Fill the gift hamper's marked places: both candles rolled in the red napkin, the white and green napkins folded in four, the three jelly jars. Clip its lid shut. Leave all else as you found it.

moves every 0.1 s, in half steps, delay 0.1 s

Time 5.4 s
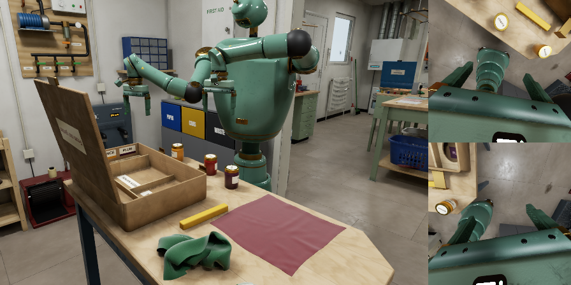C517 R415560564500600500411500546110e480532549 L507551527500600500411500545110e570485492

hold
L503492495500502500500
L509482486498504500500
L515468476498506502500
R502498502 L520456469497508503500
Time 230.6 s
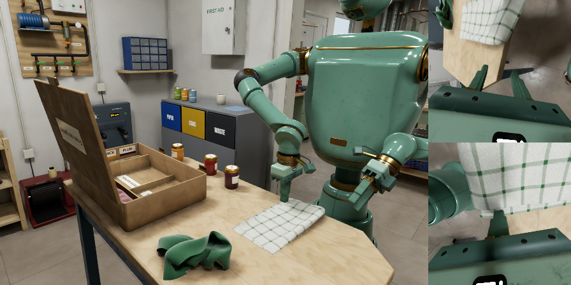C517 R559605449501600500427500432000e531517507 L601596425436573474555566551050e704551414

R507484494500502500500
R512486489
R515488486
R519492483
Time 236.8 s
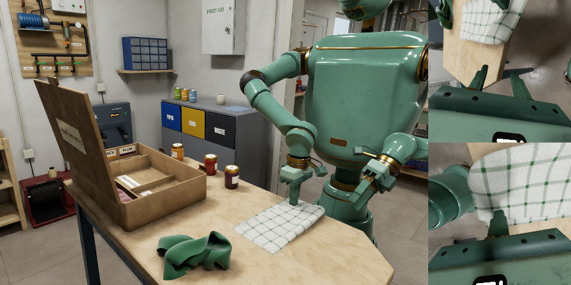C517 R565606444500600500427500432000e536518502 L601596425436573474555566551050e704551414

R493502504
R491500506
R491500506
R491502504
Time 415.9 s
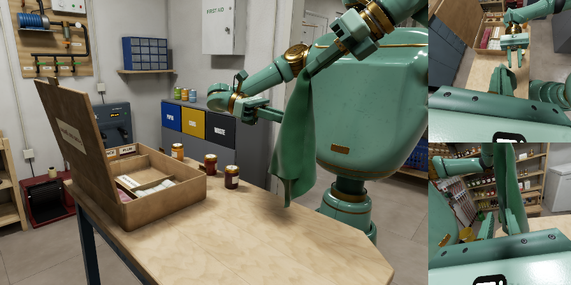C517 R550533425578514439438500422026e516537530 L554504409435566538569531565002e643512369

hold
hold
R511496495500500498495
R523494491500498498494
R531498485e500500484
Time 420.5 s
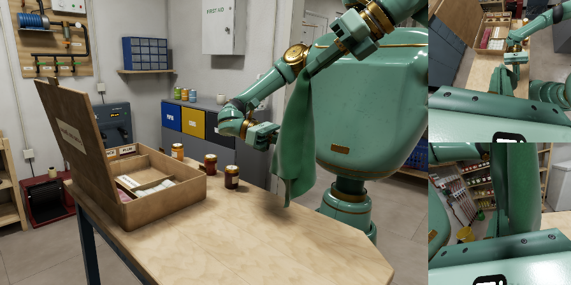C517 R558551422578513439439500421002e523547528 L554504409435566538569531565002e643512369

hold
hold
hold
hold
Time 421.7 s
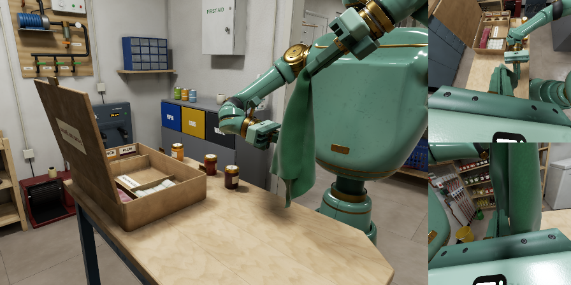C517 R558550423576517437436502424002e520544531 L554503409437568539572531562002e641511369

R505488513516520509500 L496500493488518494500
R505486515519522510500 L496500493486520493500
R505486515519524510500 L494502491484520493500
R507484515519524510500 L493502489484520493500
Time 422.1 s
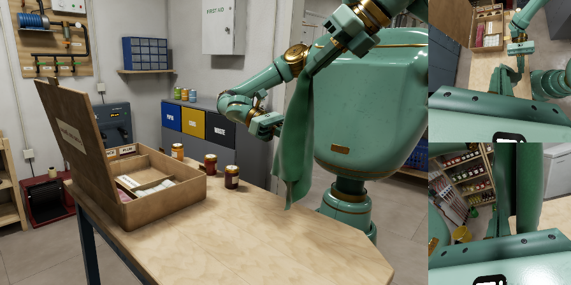C517 R559548425566528430426506433002e517538536 L553504407445573541580532551002e638508370

R507484515519522510500 L494502491486522493500
R507484513519522510500 L496502493487522495500
R509484512519524510500 L496504493487522495500
R508484510519524510500 L496504491484520493500
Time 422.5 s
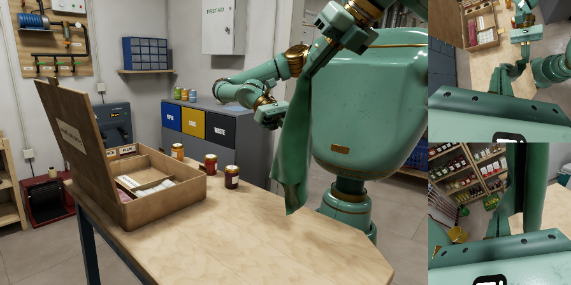C517 R560545428551542425416508447002e512527538 L551504405455579541588532534002e634503371

R508484510521524510500 L494502491484520493500
R508486510521524510500 L494504493486520493500
R508486510519524510500 L494504493486522493500
R510484508519524510500 L494506493486522493500
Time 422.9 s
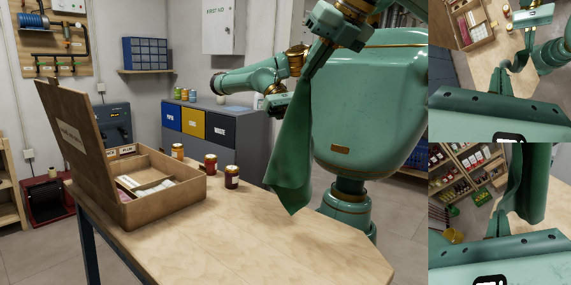C517 R562542430534556424407507463002e509521535 L550505403465585539594530517002e629499374

R510484508521524510500 L494506493486522493500
R510484510521524510500 L494506493484520493500
R510486510521524510500 L494504493485520495500
R510484510521524510500 L495504495485520495500
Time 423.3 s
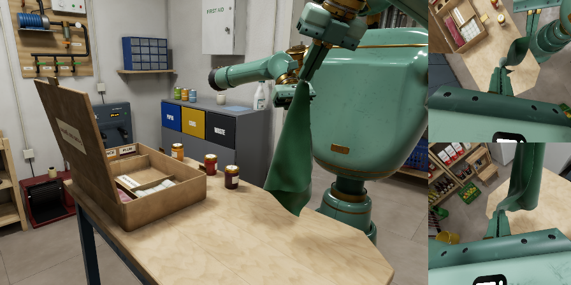C517 R564539432517568429402504480002e508515525 L549507401476591535597526499002e624494377

R512484508522526505500 L492506494485520497500
R512484508522528499500 L492508494486520501500
R512486508522528497500 L492508494486518503500
R512486508524528497500 L495508495487518505500
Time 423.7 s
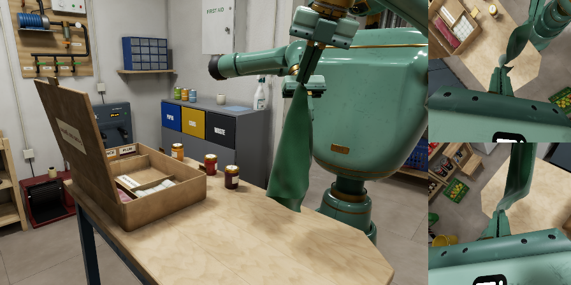C517 R566536434502578438400502499002e508503512 L547508400482594528596523482002e620492380

R513484505524528497500 L493510497487518505500
R515484505523528495500 L493512497487518505500
R517484504523528495500 L493514495486516503500
R517486502523528495500 L493516495486518503500
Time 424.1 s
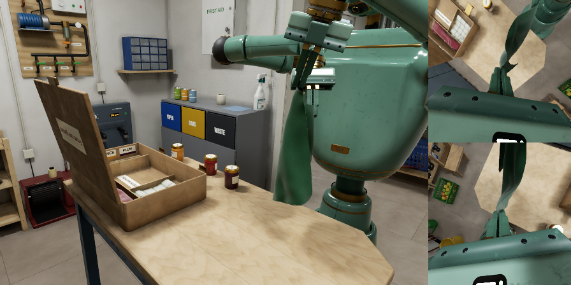C517 R568533435493588452402503520002e512489501 L546511399483596521591524467002e618493381

R516484500521528495500 L493516495486518503500
R516484500521526495500 L493516495487518505500
R519484502523526495500 L493516497487518505500
R520486500524528497500 L491518498486518503500
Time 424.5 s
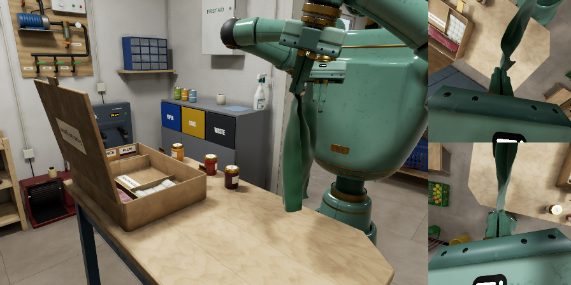C517 R572530435488594469408501539002e519476493 L544514397483597514586522454002e616496382

R520484498522528497500 L491518498486518503500
R520484498521526495500 L493520497487518505500
R520484498521526495500 L493520497487518505500
R520486498521528495500 L491520498486516503500
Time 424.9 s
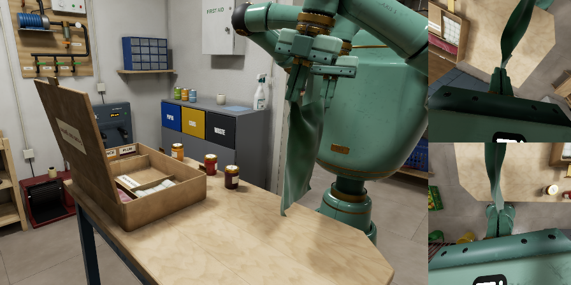C517 R576527435486598488418495556002e528467487 L542518397481598507578519441002e615500384

R518488498520526496500 L492520500486516503500
R516488498518520496500 L492516502488514503500
R514490497514516497500 L496512501492512502500
R510492498510512498500 L498508500495508503500
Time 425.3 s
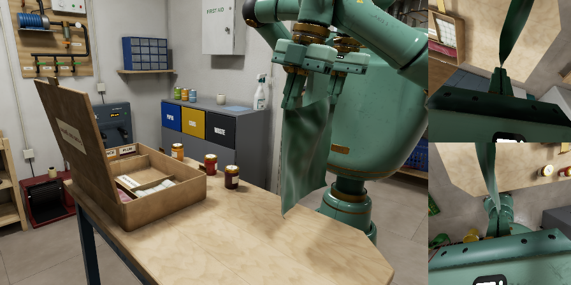C517 R579525434489599505429488569002e535461482 L540523396480598500570515431002e613504385

L500506500497504503500
R502498500502502500500
hold
hold
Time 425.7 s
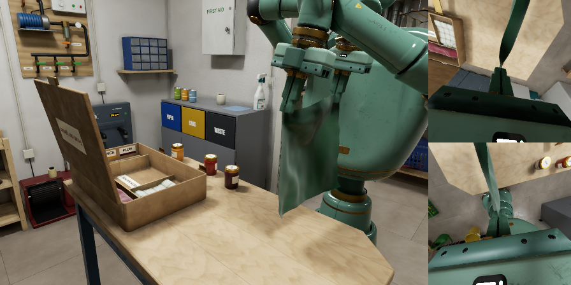C517 R581524434490599510432486572002e538460481 L540524396478598498568514428002e613506385

L500498500
hold
hold
hold
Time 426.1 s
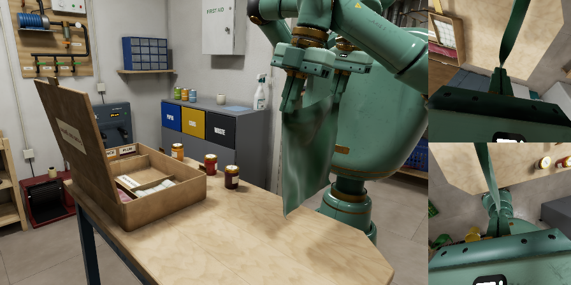C517 R581524434490599510432486572002e538460481 L540524396478598498568514428002e613506385

hold
hold
hold
hold
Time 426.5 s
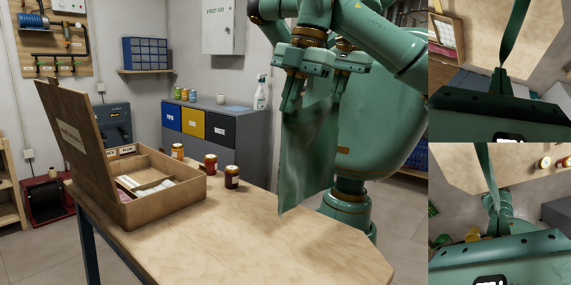C517 R581524434490599510432486572002e538460481 L540524396478598498568514428002e613506385

hold
hold
hold
hold
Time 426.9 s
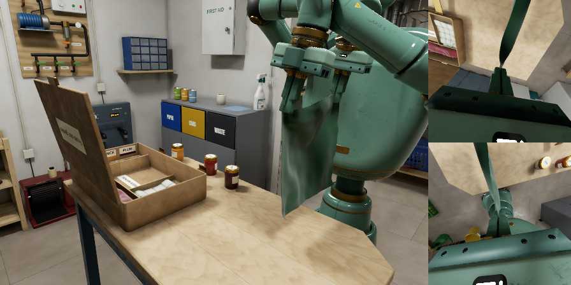C517 R581524434490599510432486572002e538460481 L540524396478598498568514428002e613506385

hold
hold
hold
hold
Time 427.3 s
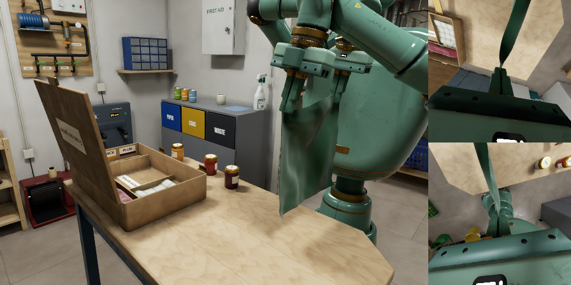C517 R581524434490599510432486572002e538460481 L540524396478598498568514428002e613506385

hold
hold
hold
hold
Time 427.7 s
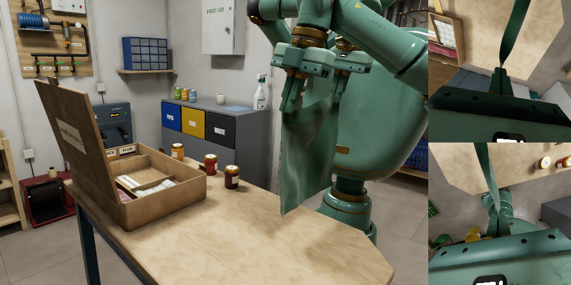C517 R581524434490599510432486572002e538460481 L540524396478598498568514428002e613506385

R500506502 L500504500
R498512500 L500512498
R498518498e492518494 L497520497
R497522497500502500500 L497524497
R497528497 L497528495
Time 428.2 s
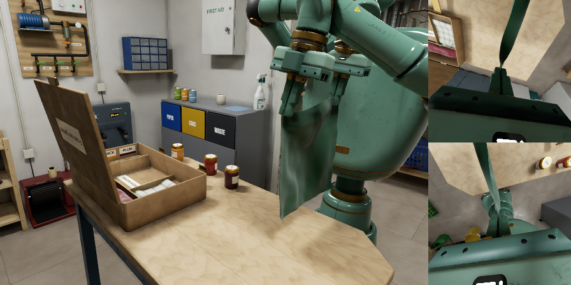C517 R580526434490599510432486572002e537462480 L539526396479598498568514428002e613508386

R498530498 L497528495
R496530499 L497528495
R495528497 L497528497
R497528497 L497528497
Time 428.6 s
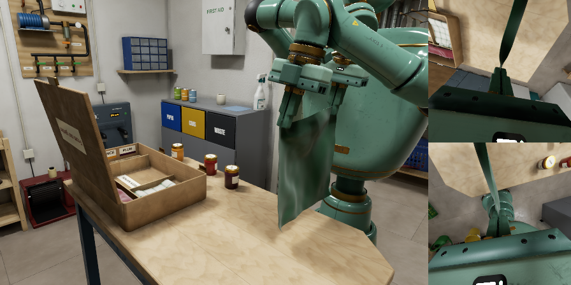C517 R579532433490599510433486573002e536466479 L539532394479598498568514428002e614513387

R498526498 L498526498
R498524500 L498524498
R498522500 L498522498
R500522500 L498520498
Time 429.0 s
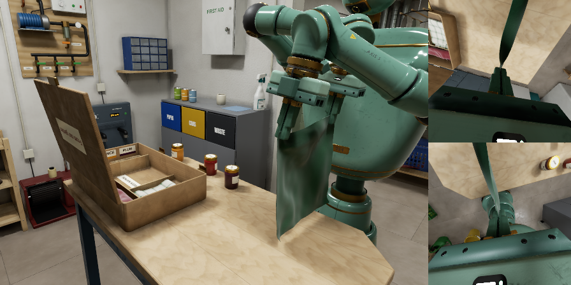C517 R579538432490599510433486573002e535470477 L538538394479598498568514428002e614517388

R500520500 L498518498
R498516500 L498518500
R497514503 L499516504
R494512508e490516502 L495514507
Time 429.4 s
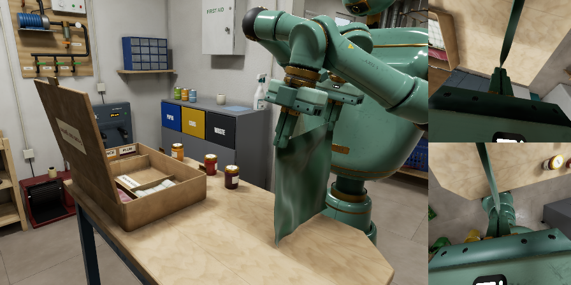C517 R578542432490599510433486573002e534472477 L537542393479598498568514428002e614520389

R492512512500502502500 L492512510500500502500
R489512515 L491512514
R489512515502500502500 L489510517
R487512517 L487512517
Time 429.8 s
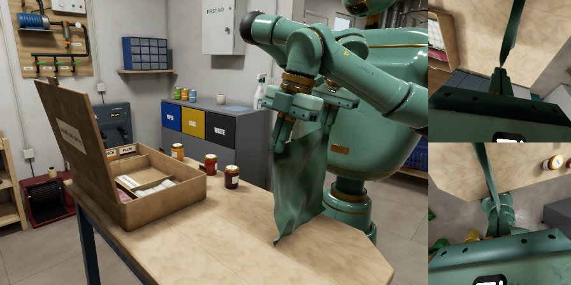C517 R576545434489599510434485573002e532475478 L536545395478597499568514428002e613522390

R485514518502500502500 L485514516502500502500
R484518520502500502500 L484518518503500503500
R484520522503500503500 L482520520503500503500
R483522524505500505500 L483524524503500503500
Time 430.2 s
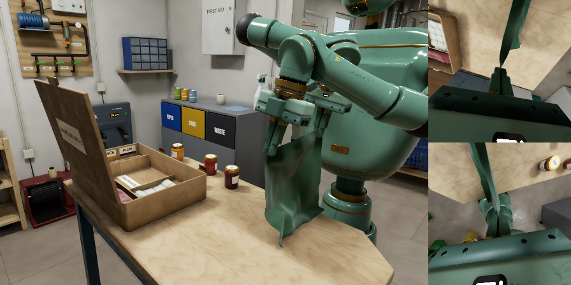C517 R573548438489599512433483573002e529476480 L532548398477597500567516428002e611524393

R479524527505500505500 L481526527505500505500
R478528530505500503500 L480528529505500505500
R478530530505500503500 L478528530503500505500
R478530530505500505500 L478530531503500505500
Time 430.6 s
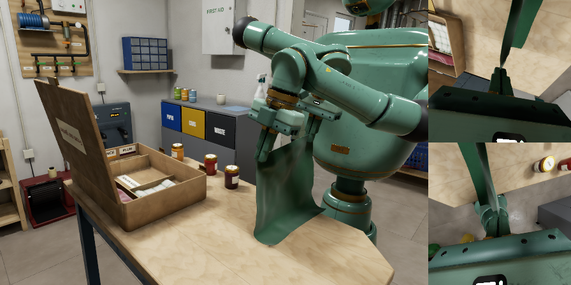C517 R569555444486598516434479572002e526479482 L528555404474597503567520429002e609528398

R478530530 L478532530505500505500
R478532530505500505500e484522512 L478530530505500505500e497508513
R478532530506500507500e488522509 L478530530505500505500e495516522
R478532530508500506500 L478530530506500507500
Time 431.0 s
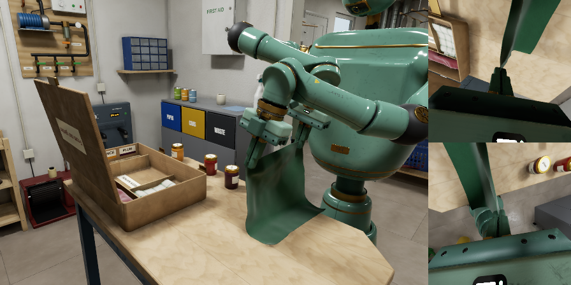C517 R564560449483597518435475571002e523482484 L523561410471596506567524429002e608530401

R478532530508500506500 L478532531508500508500
R478532530508500506500 L478532530506500509500
R478534531506500507500 L478534530506500507500
R478532530506500507500 L479532527506500507500
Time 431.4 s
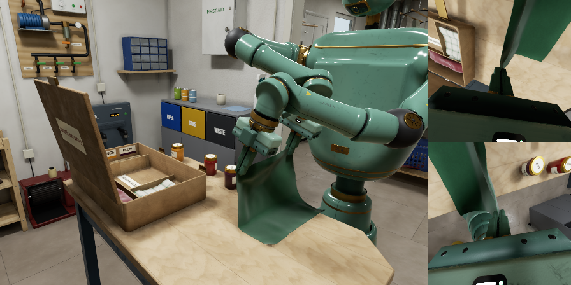C517 R559567455479595523436469570002e521486486 L518568416467594511565531431002e607534406

R481528527506500507500 L481528525506500507500
R486520520505500505500 L486522520505500505500
R491516514 L491516514
R496508509502500502500 L496508509502500502500
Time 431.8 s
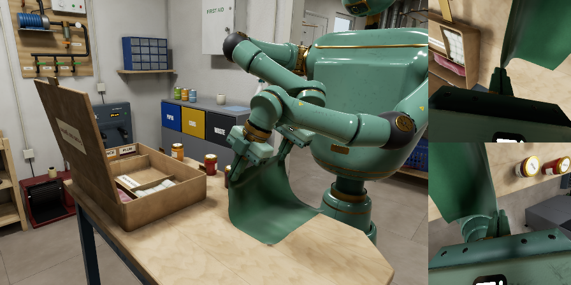C517 R555574461475593527437463569002e520489487 L514574421463592514564536432002e606536410

hold
R500498500
hold
hold
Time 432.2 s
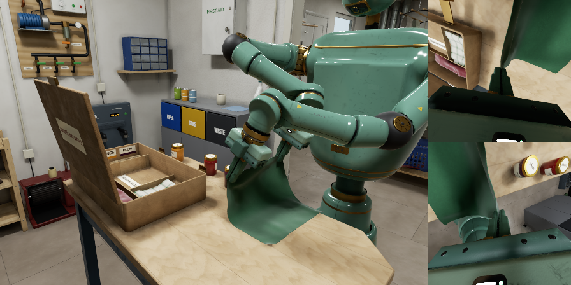C517 R554575462474593528437462568002e520489487 L514575422463592515564537432002e606536410

hold
hold
R502504500 L500502500
R502508500 L500506500
R502510500 L500508502
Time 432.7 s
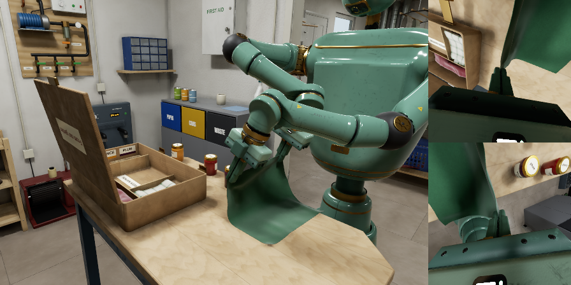C517 R555575462474592528437462568002e520489487 L514576422463592515564537432002e606536411

R504510499498500500500 L500510502
R505512497 L502512502
R507512496 L502512502500500502500
R509512494e506520490 L505510497
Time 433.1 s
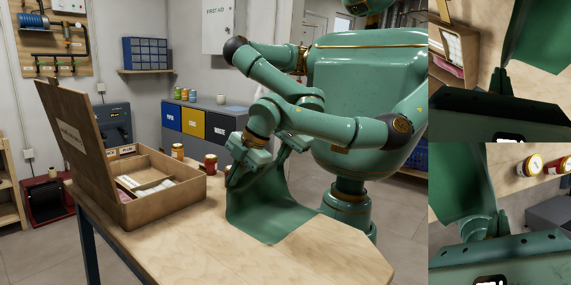C517 R555578461474593527438462568002e520491486 L514578422463592515564537432002e606537411

R512510491502500502500 L509508494503500503500
R516508488 L514508489
R519506485503500503500 L519508483505500503500
R519504483503500503500 L521506483
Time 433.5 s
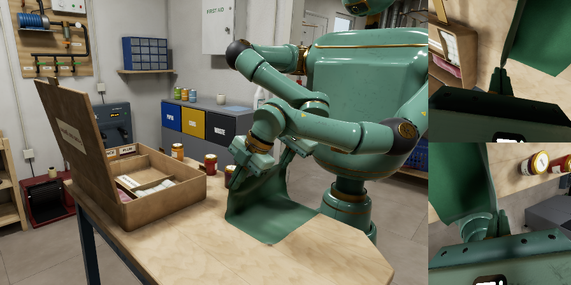C517 R558580459473592528438461568002e522494483 L516580420461591516563539433002e609540410

R519504483 L521504485503500503500
R519504483502500502500 L519502483503500503500
R519502483503500503500 L516504482
R519502483 L517504484502500502500
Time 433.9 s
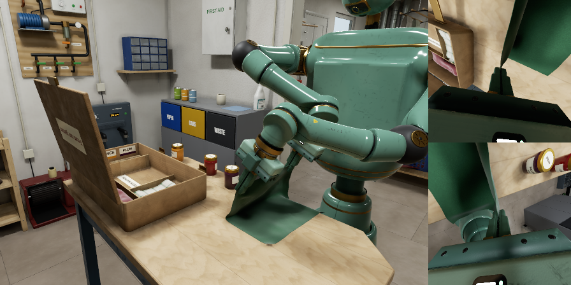C517 R562581455472591530439458567002e527495477 L520581417459589518562542434002e614543406

R519502483502500502500 L519502483503502503500
R519502485502500502500 L519502483
R519504483503500503500 L519504483504500501500
R517506486503500503500 L517506484504500501500
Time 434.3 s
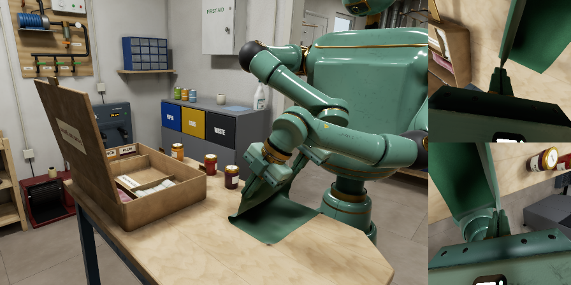C517 R566582452470590532439456566002e532495472 L524582413458588520561544434002e618546403

R517508486503500503500 L517506484503500503500
R515510486503500503500 L516508488503500503500
R515514486 L516514488503500503500
R516516488503500503500 L514516489505500503500
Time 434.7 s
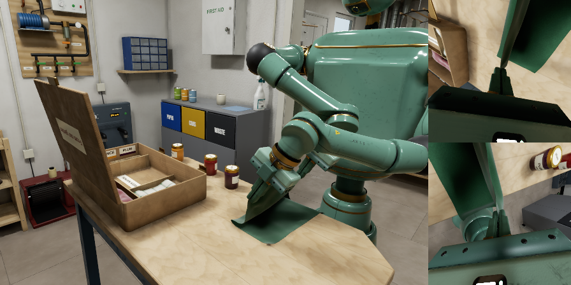C517 R569584449468588534441453565002e538497468 L527584410456587522560547435002e622548401

R514516489505500503500 L513518487505500503500
R514516489505500503500 L514518489505500505500
R514518489503500503500e522524487 L514518489
R512520489503500503500e520530489 L512518489503500503500
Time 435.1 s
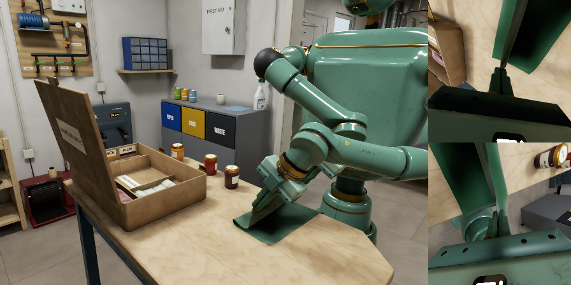C517 R572587446466586537442450564002e543500464 L530588408454585525559551437002e626551400

R512520489503498503500e519532492 L512520489503498503500
R510520490503498503500e519534492 L510522490505500505500
R510522490503500505500e521534493 L510522490505500505500
R510522492505500505500e523534493 L510522490505500505500
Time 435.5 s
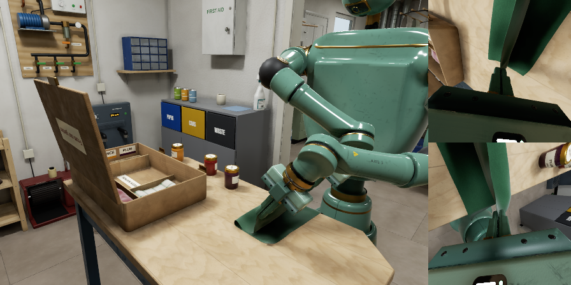C517 R574592444463585539443447562002e547507462 L532592405451583528558554439002e630553400

R510520492505500503500e521532495 L510522492
R509520494503500503500e516532498 L509522496503500503500
R507518494503500503500e516528498 L505516495503500503500
R505514497e514526499 L505512497503500503500
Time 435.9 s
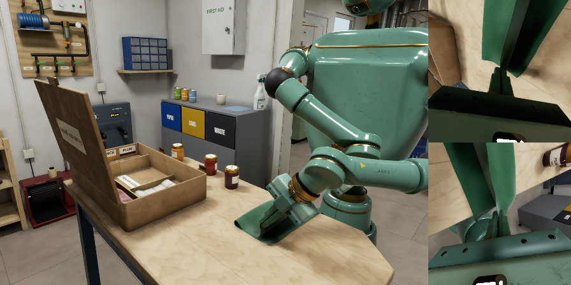C517 R576596442461582542444443561002e551514461 L534597404449581529556557440002e633555400

R503510497502500502500e509520502 L503508497
R502504498500500502500e504512501 L502504500502500502500
R500502500
hold
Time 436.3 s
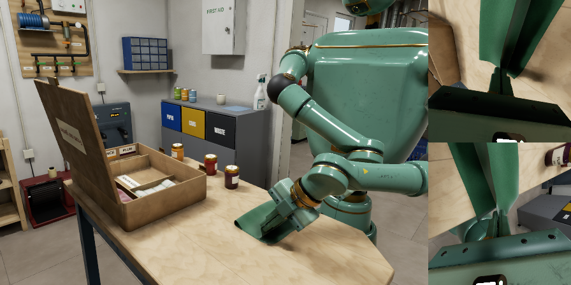C517 R576598441460581543445442560002e553518462 L534598403448580531555559441002e634556400

hold
hold
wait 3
R498504500502500502500 L503504497500498502500
R498510498505500503500e511520502 L508508492
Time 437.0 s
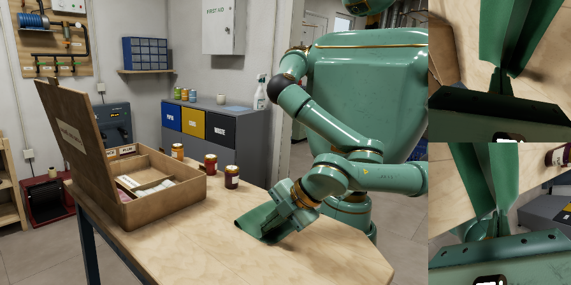C517 R576598441460581543445442560002e553518462 L534598403448580531555559441002e634556400

R501514496505500505500e515528503 L510512492503500503500
R505512495503500503515e517526502 L508512492505500503514
R505508497502500502511e513520501 L505510495502500502511
R503504497e507516503 L503504497
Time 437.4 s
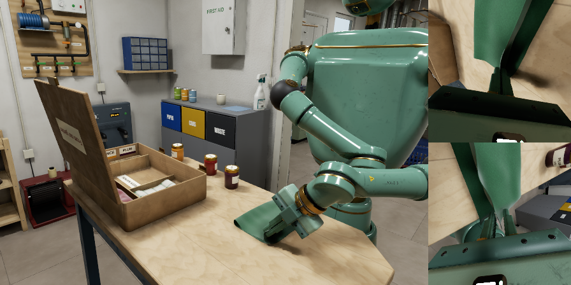C517 R576601440458579545447438558017e556523462 L536601401447578532555561443014e636557400

R503502497e503514503
Re501510504 L502498500
R503500497 L505498497
R506500492 L506498492
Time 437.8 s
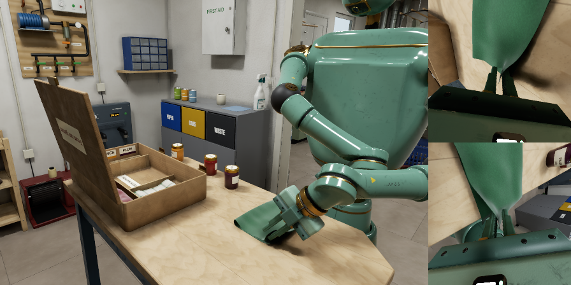C517 R577601440458579546447438558013e557526463 L537602401446578532554561442013e637557400

R511500487 L510498490
R515498486 L513500485
R517498484498498498500 L516500482
R516500482495498497500 L518500482498500498500
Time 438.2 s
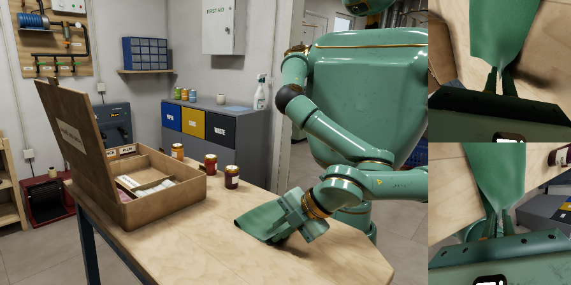C517 R579601437458579546447438558013e560526462 L539602398446578532554561442013e638557399

R518498482495500495500 L518498482495500495500
R518496482493500495500 L520494479492500494500
R518490482490500494500 L518486482492500492500
R518482482490500490500 L517482484490500490500
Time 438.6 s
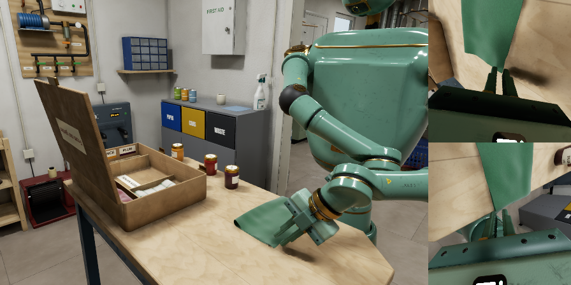C517 R583601433461582542445442560013e563526461 L543601394449581529556557440013e641557397

R513470487487500487500 L513472487487500489500
R510460490484500485500 L510460490484500485500
R506446492480500484500e442472515 L506446492482500482500
R505436497480500482500 L505436495479500480500
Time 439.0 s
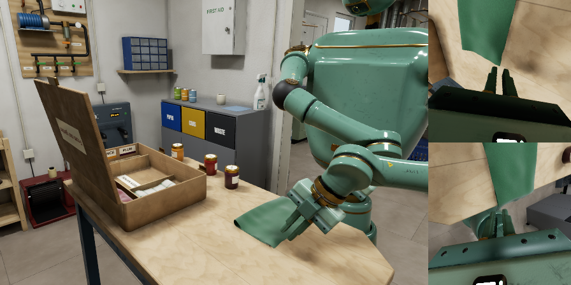C517 R586594430469589533439455565013e558522461 L546594391457588520561545435013e641553393

R500430500479500480500 L502430500479500480500
R497430503481500480500 L499428504479500480500e456458487
R495436505484502483500 L495432505482500482500
R495444507487502487500 L494442508484500485500
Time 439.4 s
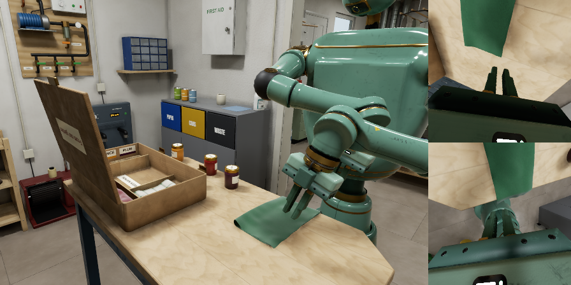C517 R586580430482597519434474571013e544515466 L546580391470595506566526430013e634545389

R497460505490500492500 L495458507490500490500
R499476504495500495500 L497474505
R500488502 L498488502499502496500
hold
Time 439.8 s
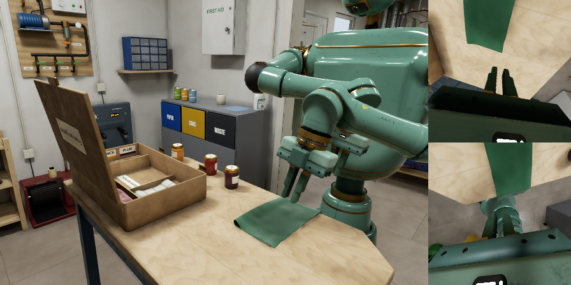C517 R585572431488598512433482572013e537511469 L545572392475597500568517429013e628539388

L500498502500500500500
R500500502
hold
B499500500
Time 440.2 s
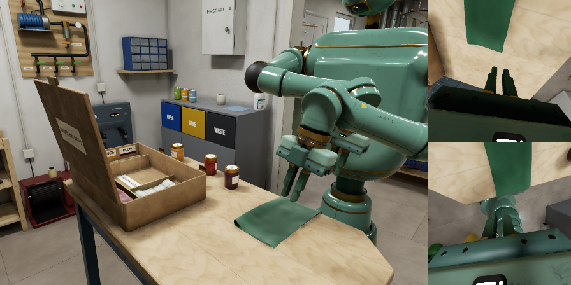C517 R585572431488598513433482572013e537510469 L545572392476597500568517428013e628539388

B491497500
B476493500
B463490501
B457488501
